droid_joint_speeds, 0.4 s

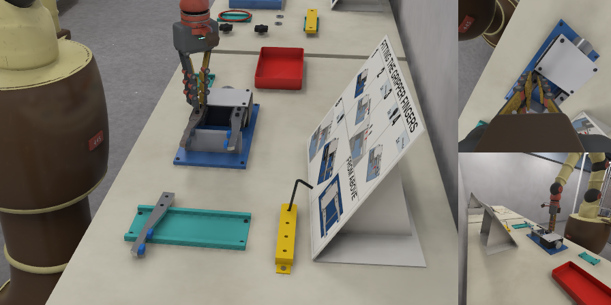R joints -10 1 39 110 0 30 -132, 446 74 94, -1 0 -100, 62 79 -1, 14. Torso joints 254. Base. Camera 984 -1097 691, -32 80 -50, 93 36 -1

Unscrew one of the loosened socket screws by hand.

[-0.01, 0.01, 0.00, -0.02, 0.00, 0.00, 1.76, 0.89, 0.000, 0.000, 0.000, 0.000]
